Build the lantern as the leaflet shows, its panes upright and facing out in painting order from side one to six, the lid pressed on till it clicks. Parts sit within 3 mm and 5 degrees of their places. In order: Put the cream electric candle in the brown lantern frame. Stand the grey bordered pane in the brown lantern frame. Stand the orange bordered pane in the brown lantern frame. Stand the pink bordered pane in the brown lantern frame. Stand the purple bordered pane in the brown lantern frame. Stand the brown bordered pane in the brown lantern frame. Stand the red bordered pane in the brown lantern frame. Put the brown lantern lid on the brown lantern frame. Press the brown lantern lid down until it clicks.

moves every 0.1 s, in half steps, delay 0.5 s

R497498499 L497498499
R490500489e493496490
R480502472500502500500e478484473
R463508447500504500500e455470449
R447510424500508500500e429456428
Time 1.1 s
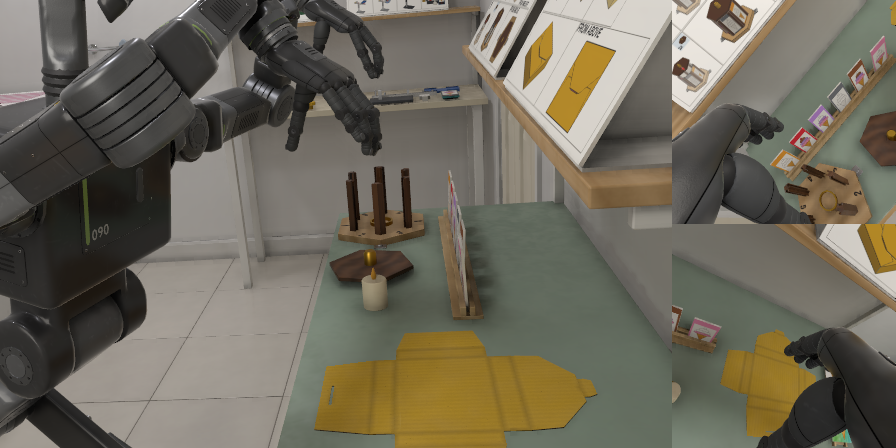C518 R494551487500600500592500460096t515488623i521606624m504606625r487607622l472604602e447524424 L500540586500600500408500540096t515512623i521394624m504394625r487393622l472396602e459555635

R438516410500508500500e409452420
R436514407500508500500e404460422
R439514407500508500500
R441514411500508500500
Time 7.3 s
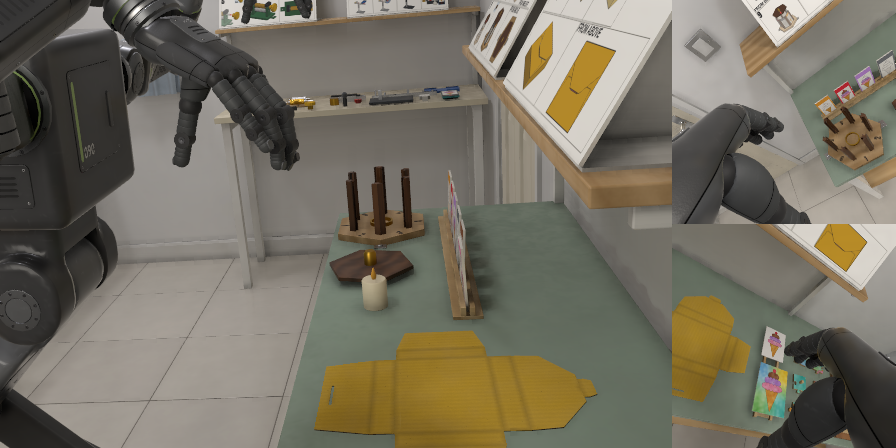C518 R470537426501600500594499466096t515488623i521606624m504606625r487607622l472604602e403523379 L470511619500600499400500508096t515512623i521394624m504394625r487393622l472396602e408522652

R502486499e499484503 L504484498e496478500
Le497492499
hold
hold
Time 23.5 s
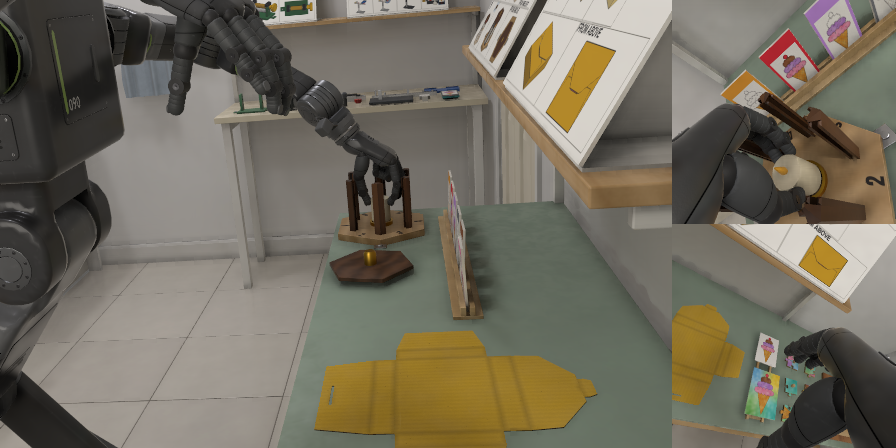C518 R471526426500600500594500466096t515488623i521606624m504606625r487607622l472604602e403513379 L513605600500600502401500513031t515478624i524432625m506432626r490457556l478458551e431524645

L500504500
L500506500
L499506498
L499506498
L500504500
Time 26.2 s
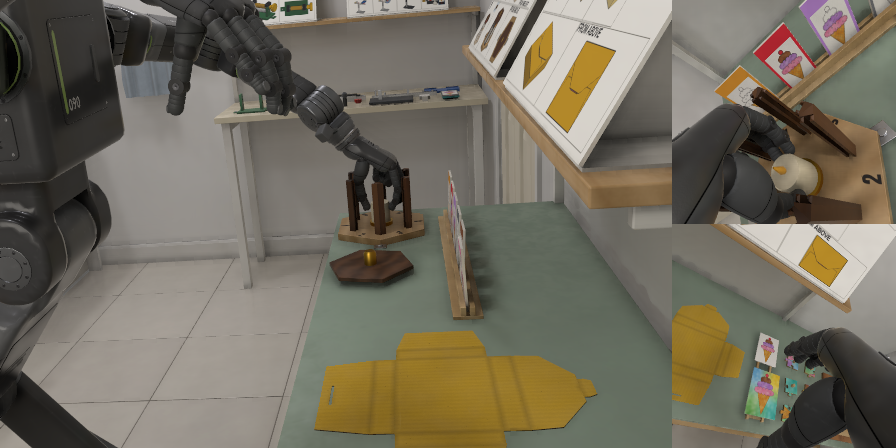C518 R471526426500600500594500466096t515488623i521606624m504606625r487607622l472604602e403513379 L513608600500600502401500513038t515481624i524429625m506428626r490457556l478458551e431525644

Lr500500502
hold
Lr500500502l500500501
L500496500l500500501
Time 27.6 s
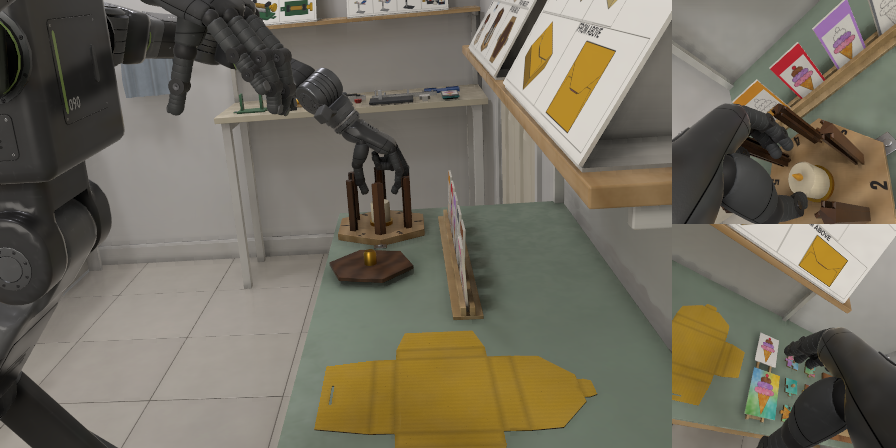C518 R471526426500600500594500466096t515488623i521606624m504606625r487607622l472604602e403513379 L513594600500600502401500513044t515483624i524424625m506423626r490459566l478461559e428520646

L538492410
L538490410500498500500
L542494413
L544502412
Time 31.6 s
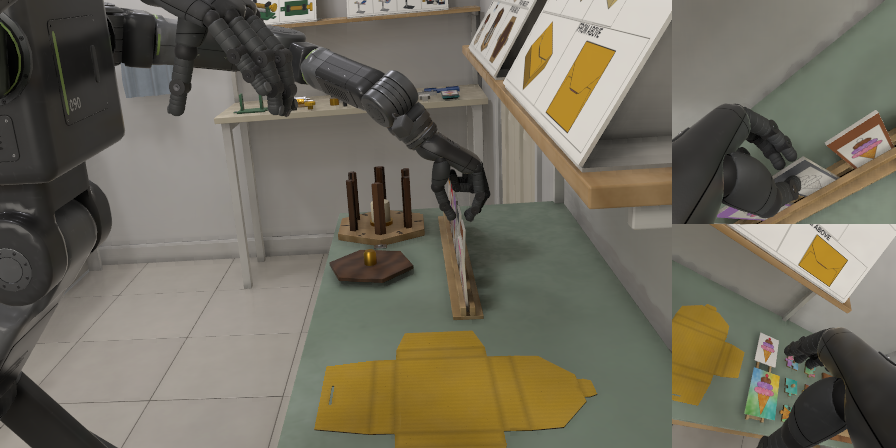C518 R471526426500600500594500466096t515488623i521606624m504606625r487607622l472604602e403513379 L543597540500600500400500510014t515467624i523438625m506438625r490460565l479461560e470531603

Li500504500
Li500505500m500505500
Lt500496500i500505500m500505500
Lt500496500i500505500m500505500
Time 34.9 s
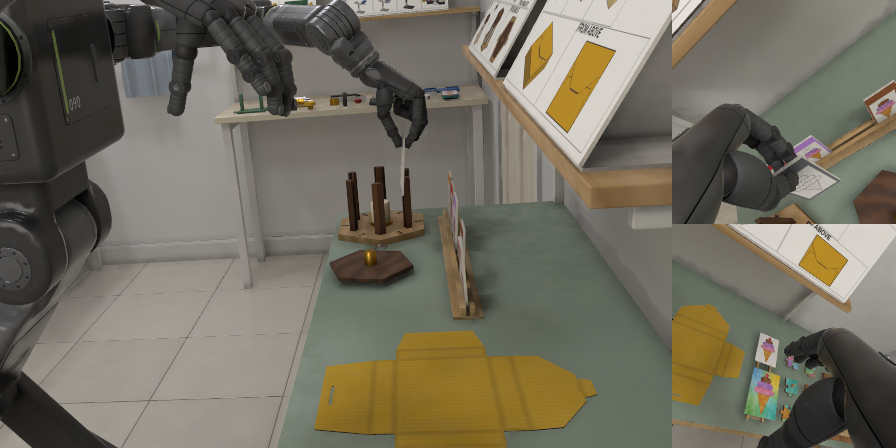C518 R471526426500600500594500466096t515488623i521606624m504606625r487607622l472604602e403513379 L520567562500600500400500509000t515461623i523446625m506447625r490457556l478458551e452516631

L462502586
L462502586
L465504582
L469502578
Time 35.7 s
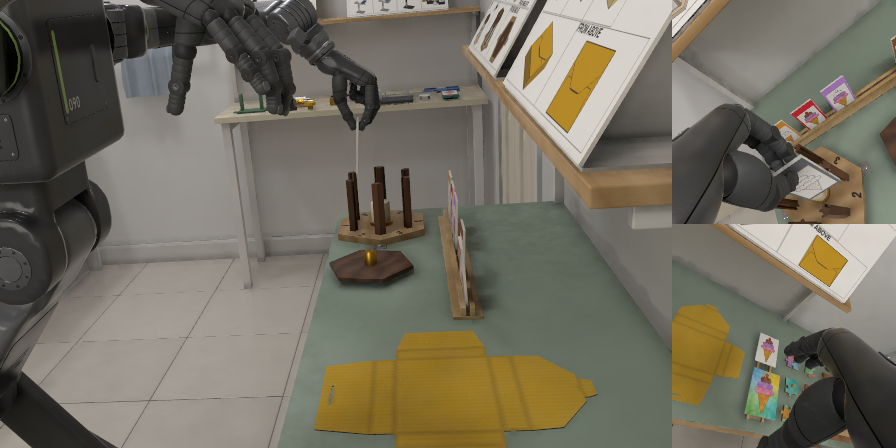C518 R471526426500600500594500466096t515488623i521606624m504606625r487607622l472604602e403513379 L503564592500600500400500510000t515461623i523446625m506447625r490457556l478458551e421514649

hold
hold
hold
hold
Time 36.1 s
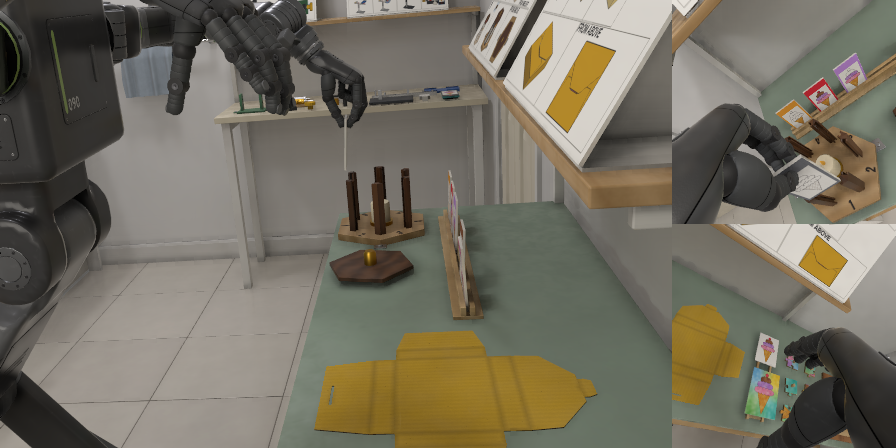C518 R471526426500600500594500466096t515488623i521606624m504606625r487607622l472604602e403513379 L499565602500600500400500510000t515461623i523446625m506447625r490457556l478458551e412513652

L504500498
hold
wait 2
L499502498499500498500
L499504498498502496500
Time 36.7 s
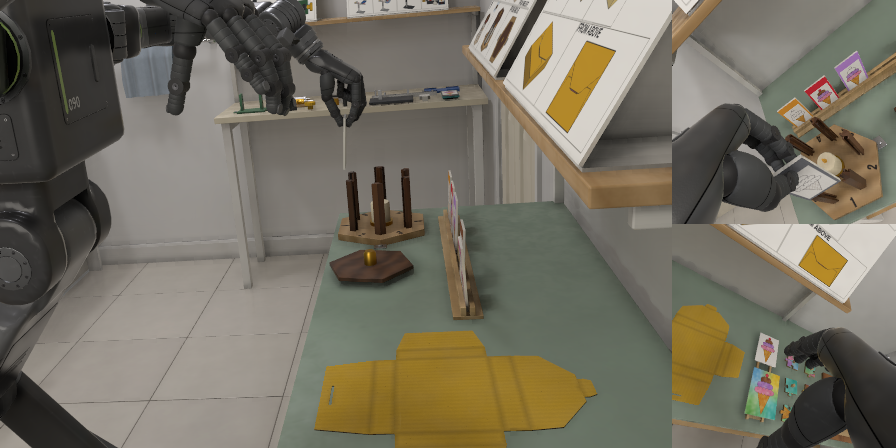C518 R471526426500600500594500466096t515488623i521606624m504606625r487607622l472604602e403513379 L499564602500600500400500510000t515461623i523446625m506447625r490457556l478458551e412513652

L497508499499502494500
L497512499500504491500
L496514500502504490500
L497514499500504491500
L499510498501504493500
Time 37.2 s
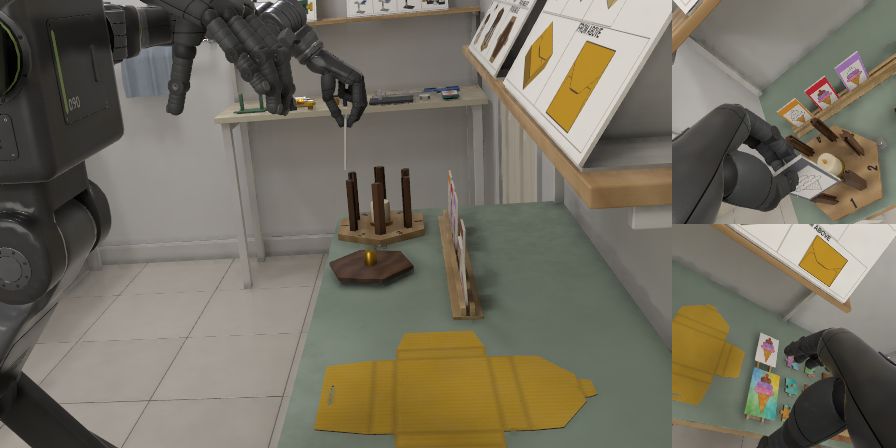C518 R471526426500600500594500466096t515488623i521606624m504606625r487607622l472604602e403513379 L499565601500600500400500510000t515461623i523446625m506447625r490457556l478458551e412513652

L499508498500502496500t500486495i499507498
hold
hold
hold
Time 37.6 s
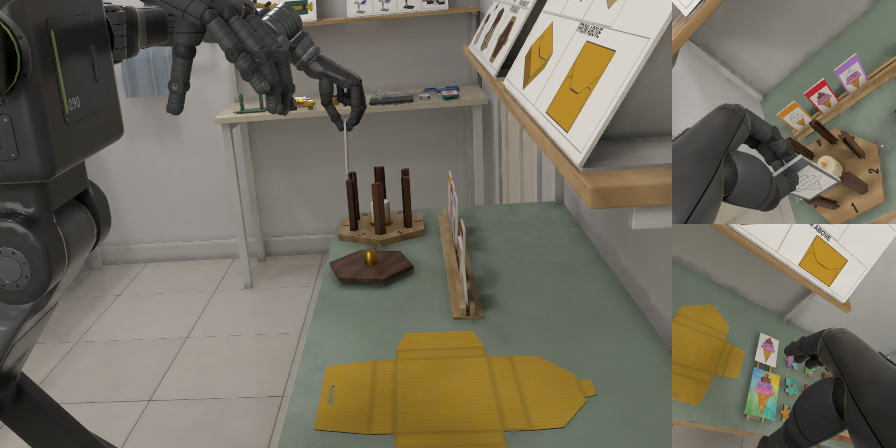C518 R471526426500600500594500466096t515488623i521606624m504606625r487607622l472604602e403513379 L499567601506600500401506512000t515461623i523446625m506447625r490457556l478458551e409514652

L502500499497498499500
L504500500496496497500
hold
L503500501
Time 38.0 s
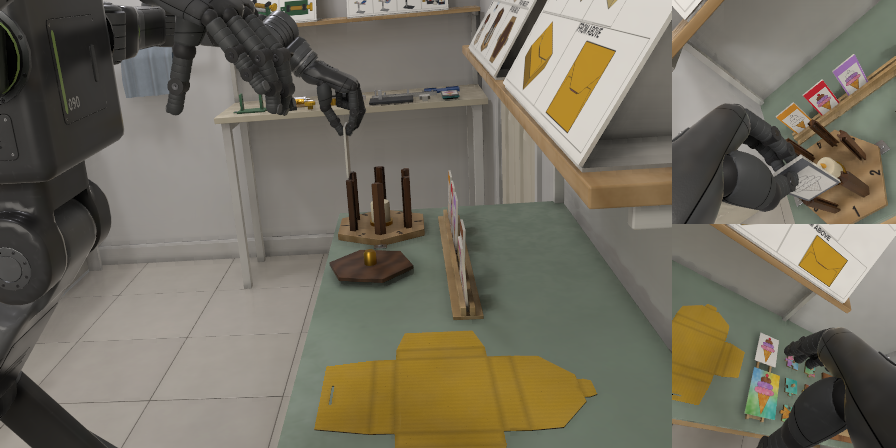C518 R471526426500600500594500466096t515488623i521606624m504606625r487607622l472604602e403513379 L499569601509600500401508513000t515461624i523447625m506447625r490457556l478458551e408514652

L502502499
L502504499
L502504499
L500506500
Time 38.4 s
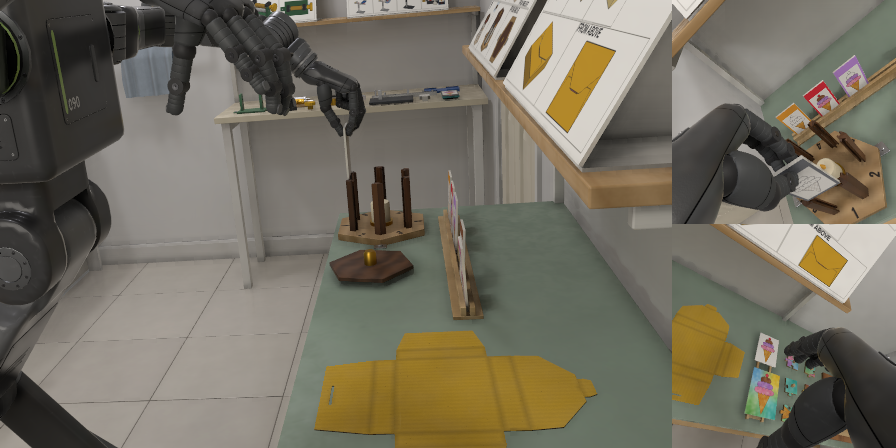C518 R471526426500600500594500466096t515488623i521606624m504606625r487607622l472604602e403513379 L499569601510600499401510512000t515461624i523447625m506447625r490457556l478458551e408514652

hold
hold
hold
L500504500
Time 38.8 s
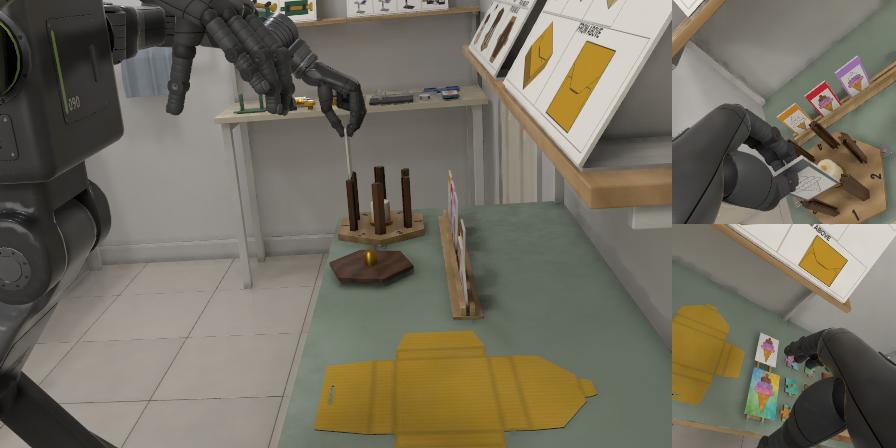C518 R471526426500600500594500466096t515488623i521606624m504606625r487607622l472604602e403513379 L499569601510600499401510511000t515461624i523447625m506447625r490457556l478458551e408514652

L499508498497500499500
L499514498
L500518500
L500522500
L500526500
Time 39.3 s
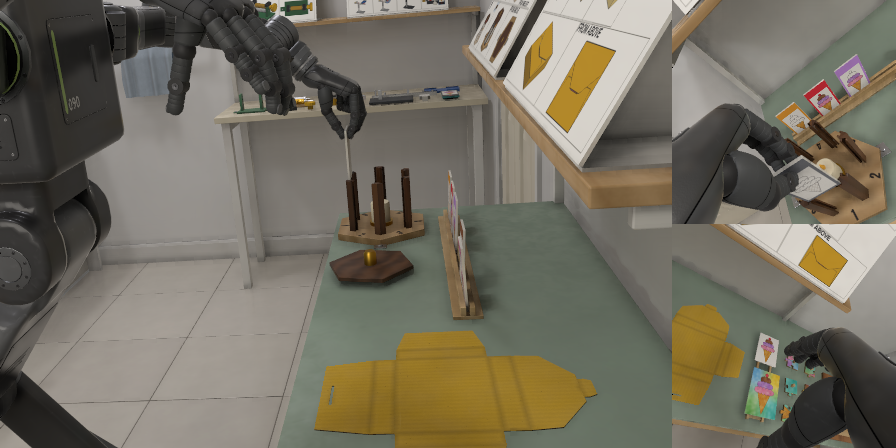C518 R471526426500600500594500466096t515488623i521606624m504606625r487607622l472604602e403513379 L499570601510600499401510511000t515461624i524447625m506447625r490457556l478458551e408514652

L500526500
L500526500
L501526502
L501528502
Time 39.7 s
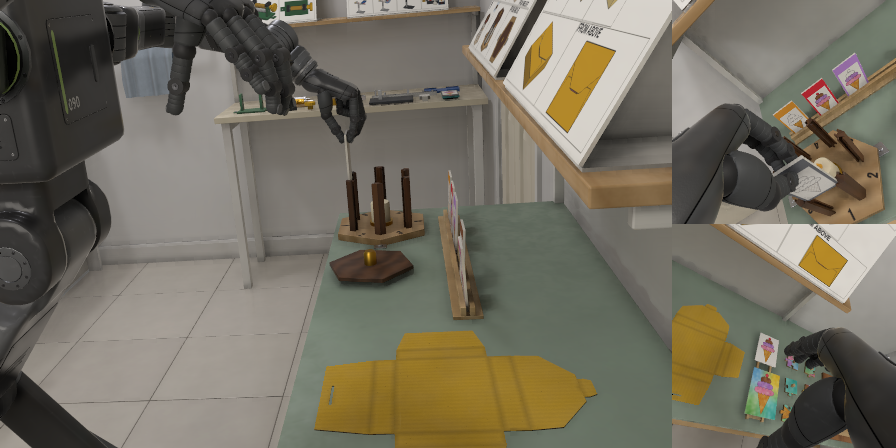C518 R471526426500600500594500466096t515488623i521606624m504606625r487607622l472604602e403513379 L499573601510599497401510511000t515461624i524447625m506447625r490457556l478458551e408514652

L500528500
L500528500
L500528500
L502526499
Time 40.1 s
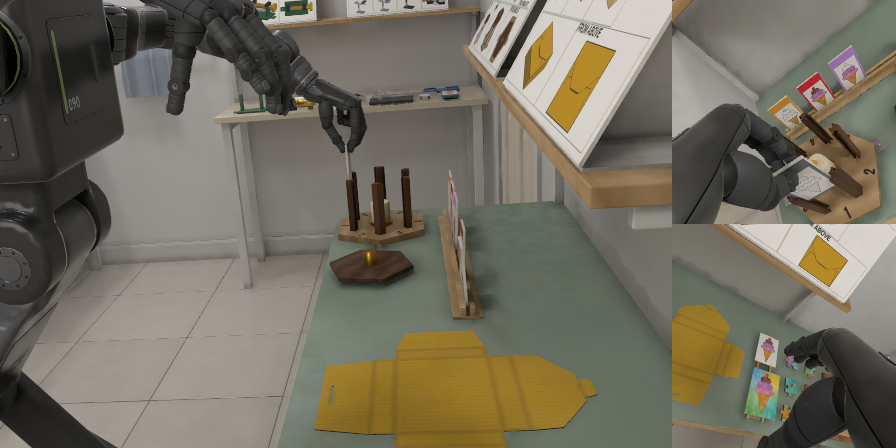C518 R471526426500600500594500466096t515488623i521606624m504606625r487607622l472604602e403513379 L499578601510599497401510511000t515461624i524447625m506447625r490457556l478458551e409515652

L501522497
L499518498
L500512500
L500504500
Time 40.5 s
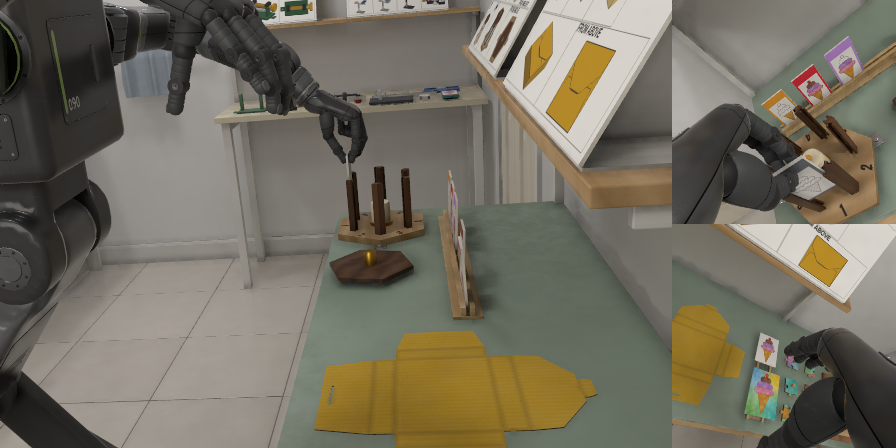C518 R471526426500600500594500466096t515488623i521606624m504606625r487607622l472604602e403513379 L499584601510599497401510511000t515461624i524447625m506447625r490457556l478458551e411515652

hold
hold
L502504499502498499500
L502512499
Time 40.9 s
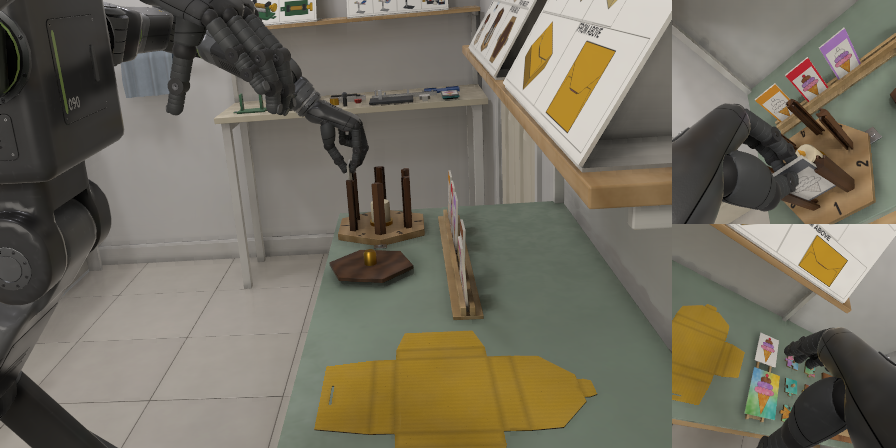C518 R471526426500600500594500466096t515488623i521606624m504606625r487607622l472604602e403513379 L499588601510599497401510511000t515461624i524447625m506447625r490457556l478458551e412516652

L502518499
L502518499
L502518499501500502500
L500518500
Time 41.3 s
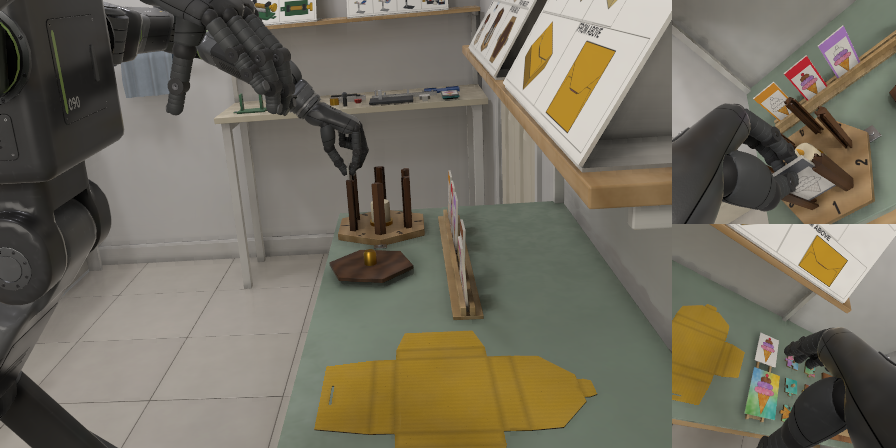C518 R471526426500600500594500466096t515488623i521606624m504606625r487607622l472604602e403513379 L499588601510599497401510511000t515461624i524447625m506447625r490457556l478458551e412516652

L500516500
L500512500
L502508499
L502506499
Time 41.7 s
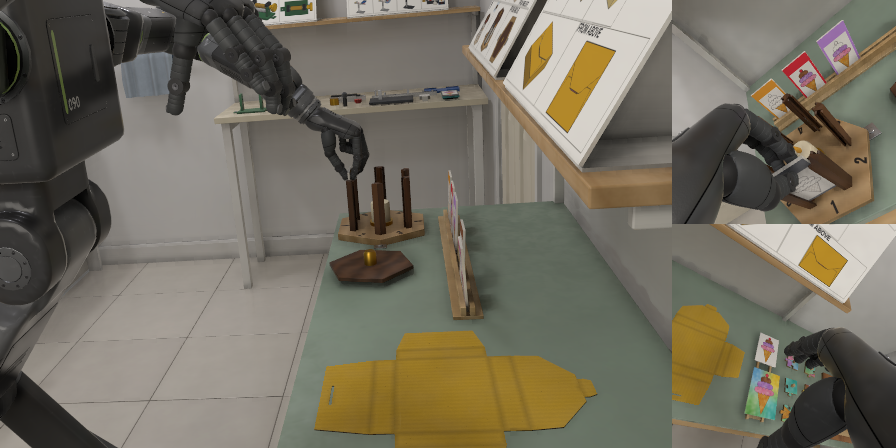C518 R471526426500600500594500466096t515488623i521606624m504606625r487607622l472604602e403513379 L499592601510599498401511510000t515461624i524447625m506447625r490457556l478458551e414517651

hold
hold
hold
Lt501492498i499504499m500504499
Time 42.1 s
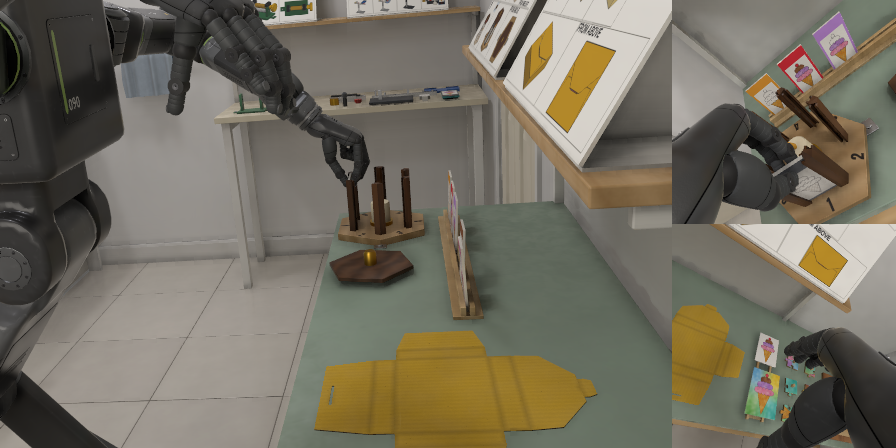C518 R471526426500600500594500466096t515488623i521606624m504606625r487607622l472604602e403513379 L499595601510600498401510510000t515461624i524447625m506447625r490457556l478458551e414518651

Lt500499500i500500501m500501500
Lt500501500i500499500m500499500
Lt500501499i500498499m500498499
Lt500502499i500497499m500498499
Lt500503500i500497500m500497500
Lt500510500i500490500m500490500r500502504l500501503
Lt501508501
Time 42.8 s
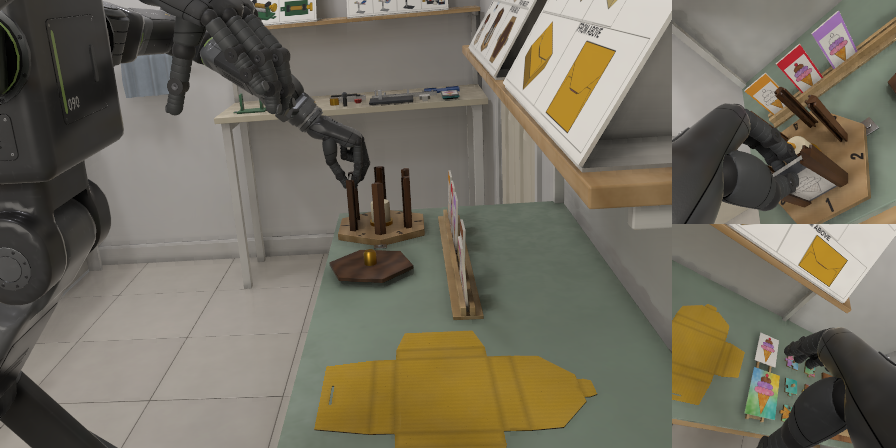C518 R471526426500600500594500466096t515488623i521606624m504606625r487607622l472604602e403513379 L499595601510599499401510511001t514462624i524446626m506446626r490457556l478458551e415518651

Li500493500m500493500r500502507l501502506
Lt501501501r500500504
Lr500500504l500500503
Lr500500502l500500502
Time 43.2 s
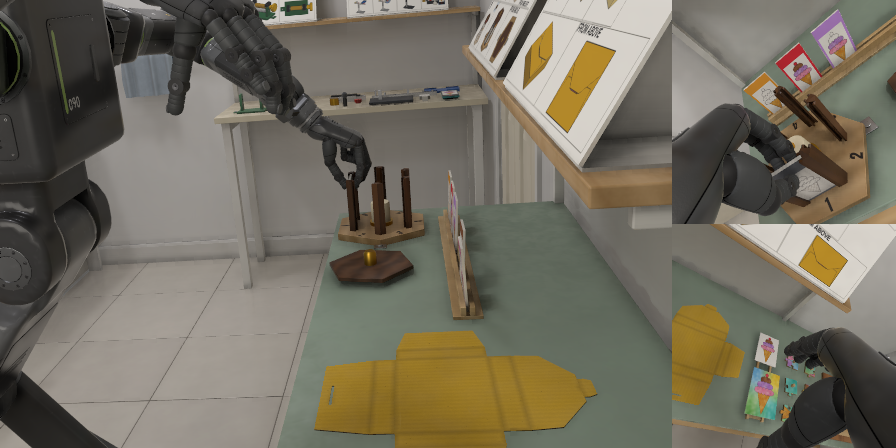C518 R471526426500600500594500466096t515488623i521606624m504606625r487607622l472604602e403513379 L499596601510600498401510510010t514466624i524442625m506442625r490457556l478459551e415518651

Lr500500502l500500502
Lr500500502
hold
L500496500r500501501
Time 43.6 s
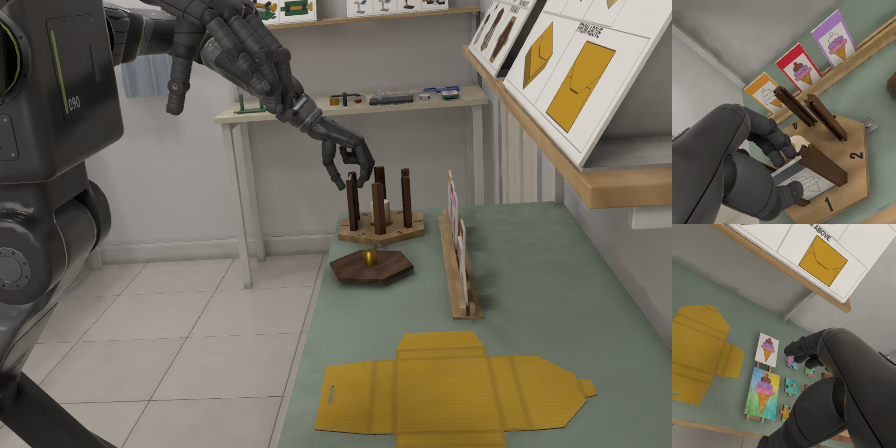C518 R471526426500600500594500466096t515488623i521606624m504606625r487607622l472604602e403513379 L499595601510600498401510510022t515472625i524435625m506435625r490459563l478460557e415518651

L500486500
L500470500
L501452497
L505440497
L521448497
L539462498501500502500
L558480496500500504500e548504490
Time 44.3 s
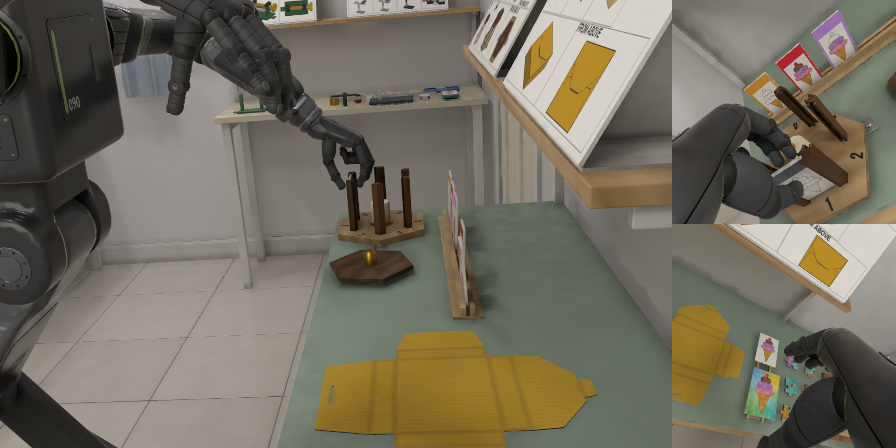C518 R471526426500600500594500466096t515488623i521606624m504606625r487607622l472604602e403513379 L499594601510600498401510510022t515472625i524435625m506435625r490460566l478461559e414518651

L570488497500498504500e561504483
L574492497500498504500e563498483
L573494500e561504479
L573494500502500504500e562504476
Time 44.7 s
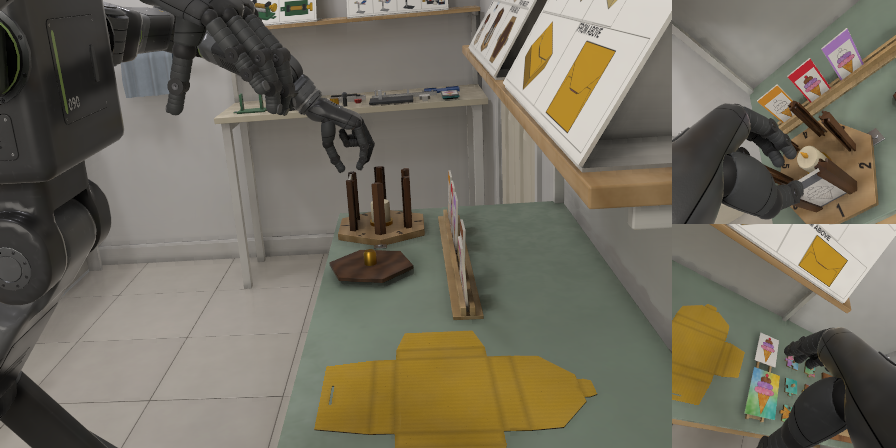C518 R471526426501600500594499466096t515488623i521606624m504606625r487607622l472604602e403513379 L501585601510600499401510510022t515472625i524435625m506435625r490460566l478461559e414517651

L572496498502500504500
L574498497
L574504497
L574506497500500500500
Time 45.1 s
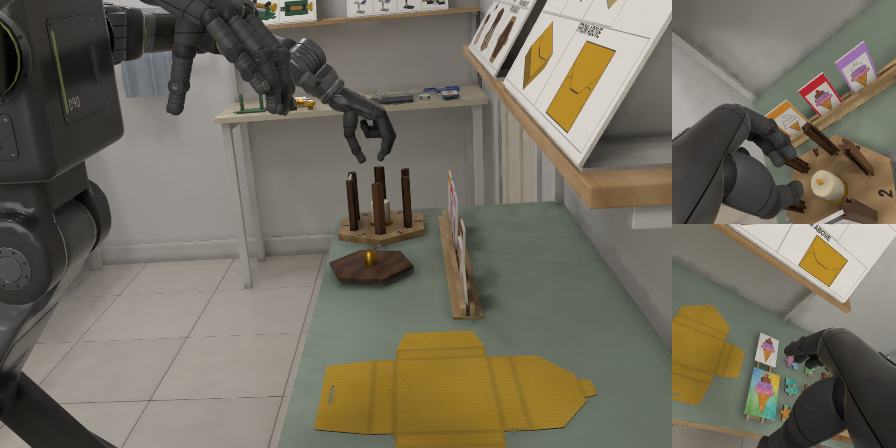C518 R471526426500600500594500466096t515488623i521606624m504606625r487607622l472604602e403513379 L514583600507600499401507510022t515472625i524435625m506435625r490460566l478461559e425517648

L572508498
L571508499501500502500
L567510496
L557516499
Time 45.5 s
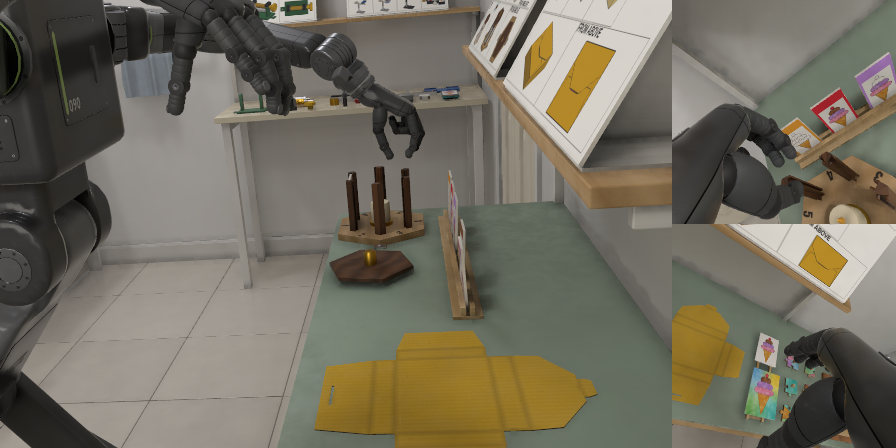C518 R471526426500600500594500466096t515488623i521606624m504606625r487607622l472604602e403513379 L527582600505600499401505510022t515472625i524435625m506435625r490460566l478461559e437518642

L544528499e535510467
L525546501e523514475
L512556501
L499554503
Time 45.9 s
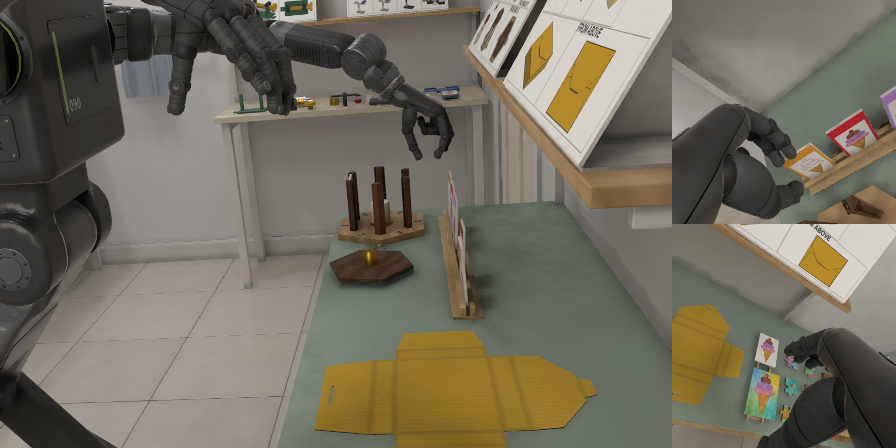C518 R471526426500600500594500466096t515488623i521606624m504606625r487607622l472604602e403513379 L541584600503600499401503510022t515472625i524435625m506435625r490460566l478461559e448520635

L498536501
L498518501
hold
hold
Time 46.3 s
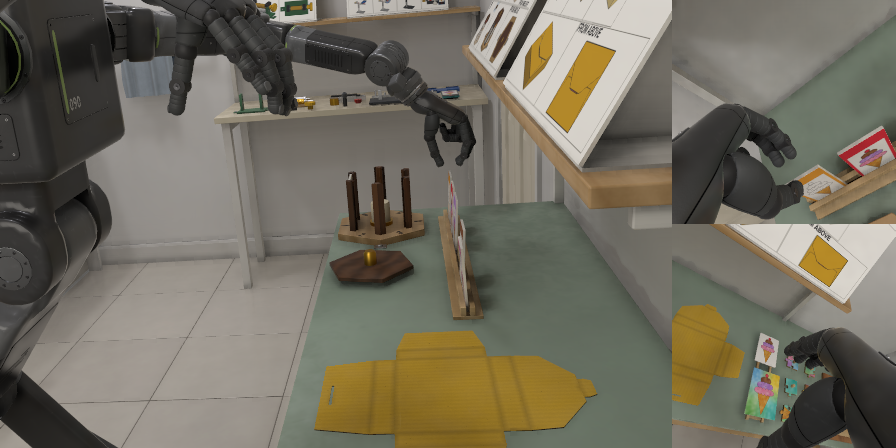C518 R471526426500600500594500466096t515488623i521606624m504606625r487607622l472604602e403513379 L549590599503600499401503510022t515472625i524435625m506435625r490460566l478461559e453523629

hold
hold
hold
L496496502
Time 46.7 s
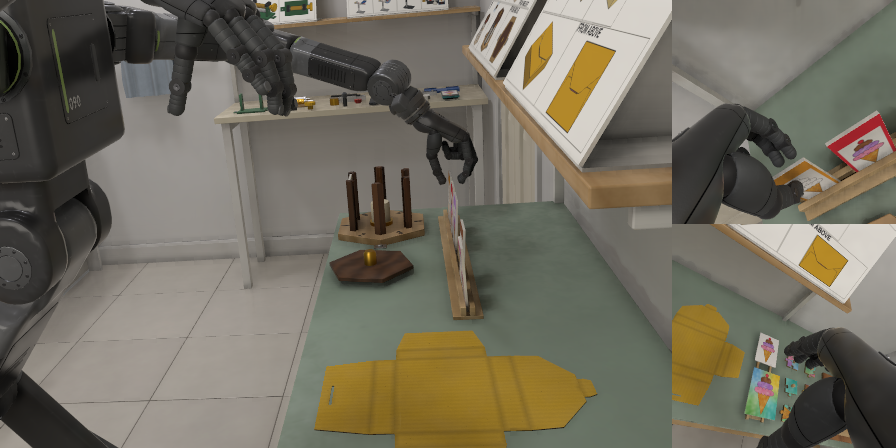C518 R471526426500600500594500466096t515488623i521606624m504606625r487607622l472604602e403513379 L549597599503600499401503510022t515472625i524435625m506435625r490460566l478461559e454525629

hold
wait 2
Lt500496499i500502500m500502500
Lt500494499i500504500m500504500
Lt500495500i500504500
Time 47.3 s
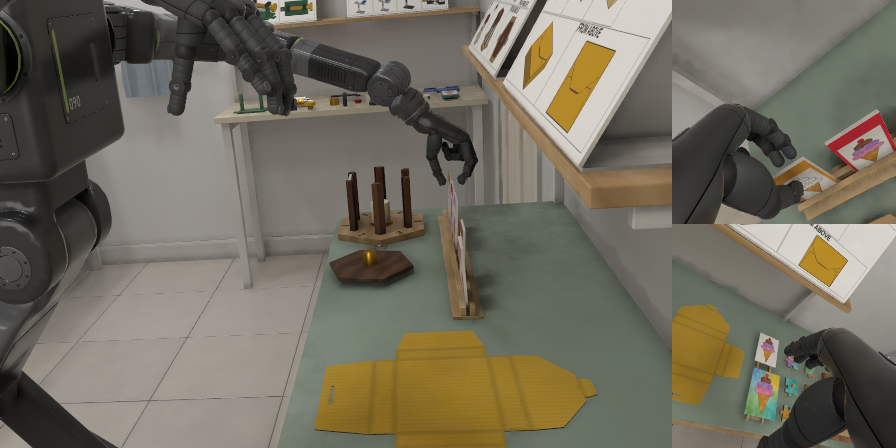C518 R471526426500600500594500466096t515488623i521606624m504606625r487607622l472604602e403513379 L549597599503600499401503510022t515472625i524435625m506435625r490460566l478461559e453525629

Lt500497500i500504500m500504500
Lt500497500i500505500m500504500
Lt500496500m500504500
Li500505500m500504500
Lt500496500i500505500m500504500
Lt500496500i500505500m500504500
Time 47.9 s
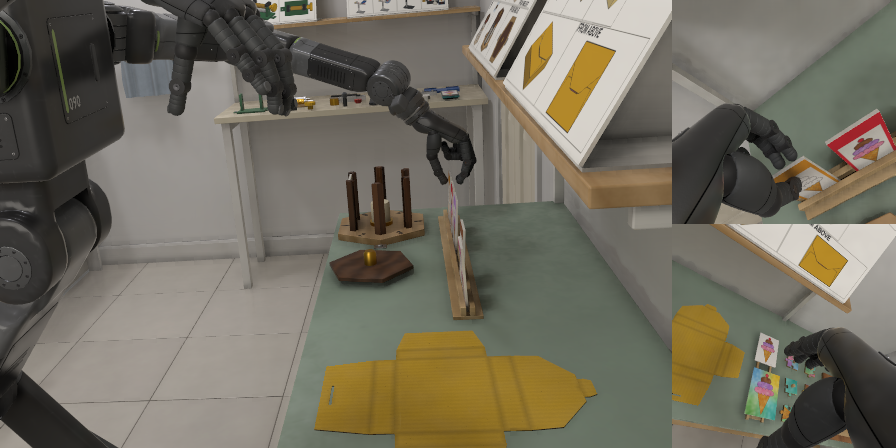C518 R471526426500600500594500466096t515488623i521606624m504606625r487607622l472604602e403513379 L549597600503600499401503510013t515466624i524438625m506439625r490460566l478461559e453525629

Lt499496500i500505500m500504500
Lt500499500i500501500m501500500
Lt500493497i499504498m500502498r500500499
Lt501486495i498506497m500505497r500500497l501500498
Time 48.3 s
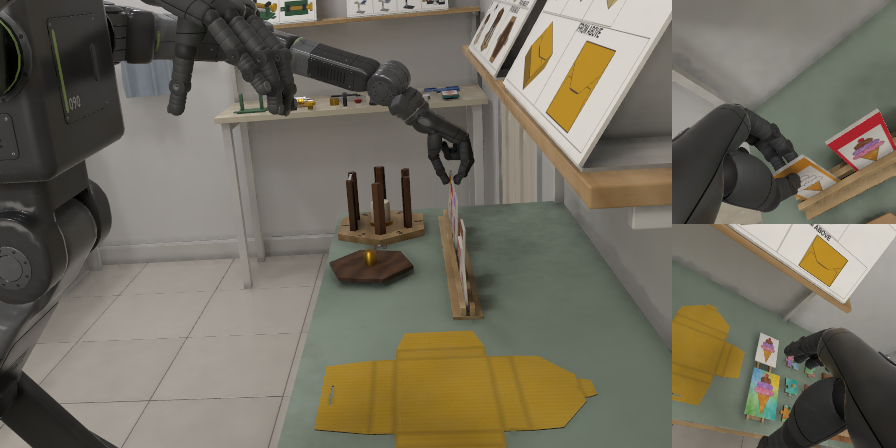C518 R471526426500600500594500466096t515488623i521606624m504606625r487607622l472604602e403513379 L549597600503600499401503510004t516463624i524444625m506443625r490460566l478461559e453525629

Lt502482493i498509496m499507496
Lr500500497l501500497
Lm499507497r500500497
Ll500500498
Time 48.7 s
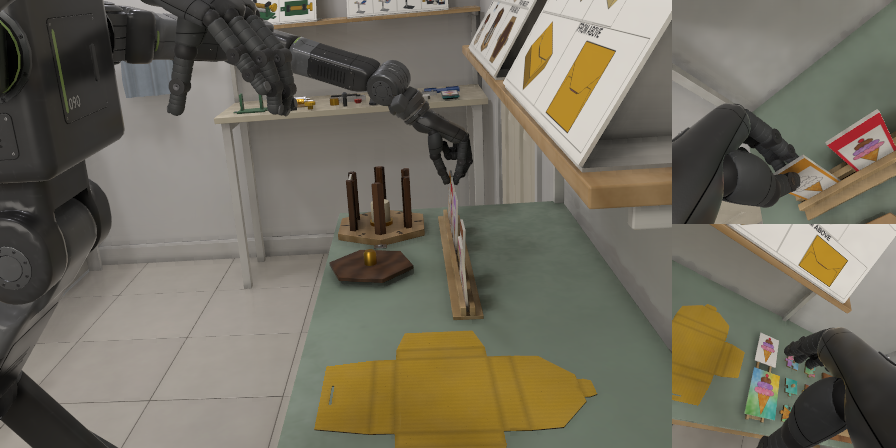C518 R471526426500600500594500466096t515488623i521606624m504606625r487607622l472604602e403513379 L549597599503600499401503510002t515462625i524446626m506445625r490460566l478461559e453525629

Lr500500497l500500498
hold
Lr500499497l500499498
L498490501
L498474501r500499498l500499498
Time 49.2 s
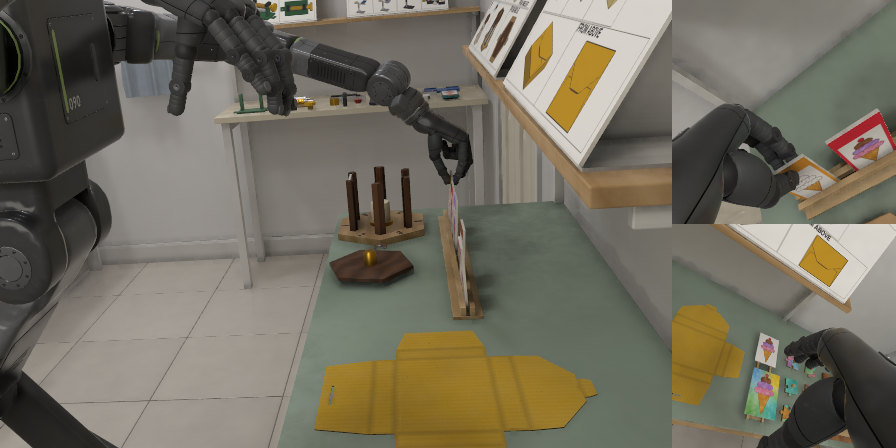C518 R471526426500600500594500466096t515488623i521606624m504606625r487607622l472604602e403513379 L549597600503600499401503510000t515460624i524447625m506446625r490460561l479460555e453525629

L498452501
L495432498500498500500
L487418500499496498500r499499499l500499499
L477414498499492498500
L470414499501490497500e471462528
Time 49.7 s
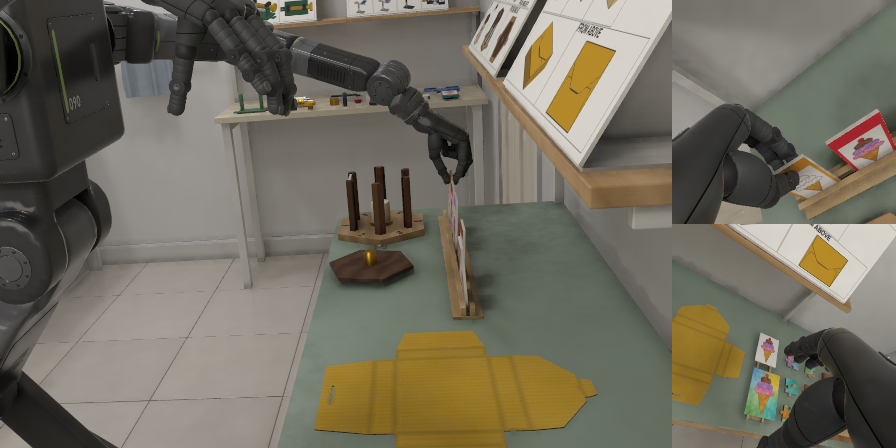C518 R471526426500600500594500466096t515488623i521606624m504606625r487607622l472604602e403513379 L549596600503600500401503510000t515461624i524447625m506446625r490459558l479459553e453525629

L467416496501490497500r500499499
L467420496501490497500
L467428496499488498500
L463446493499482498500
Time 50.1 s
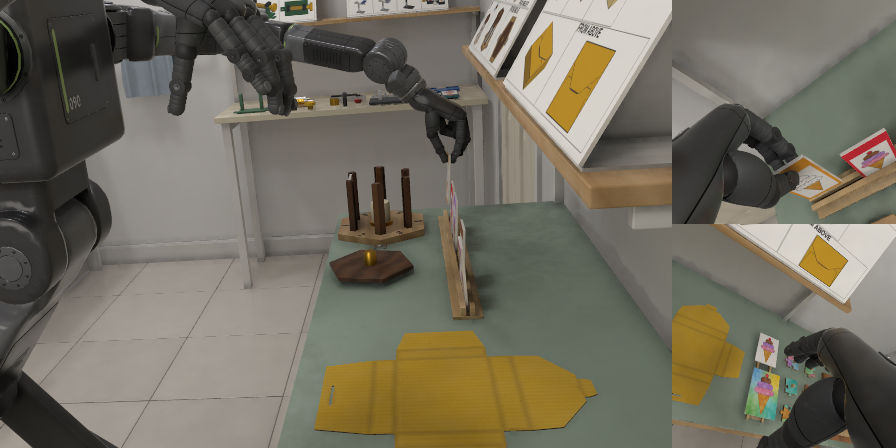C518 R471526426500600500594500466096t515488623i521606624m504606625r487607622l472604602e403513379 L547582600504600499400504507000t515460624i524447625m506446625r490458557l478458552e450520633

L455472491500474500500
L451492486500466500500
L448500485500462500500
L448502485500462500500
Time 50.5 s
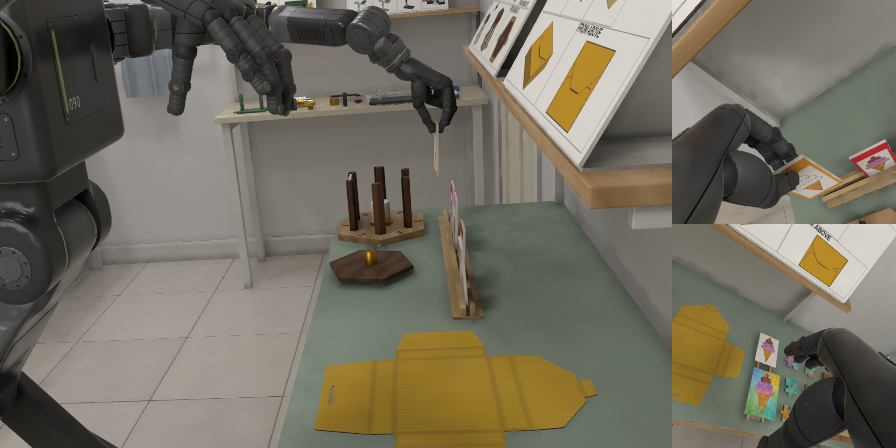C518 R471526426500600500594500466096t515488623i521606624m504606625r487607622l472604602e403513379 L541567599507600500400507500000t515460624i524447625m506446625r490458556l478458551e445514637

L450500484500462500500
L450502484500462500500e505492497
L452502484500462500500e512494492
L452502484501462502500
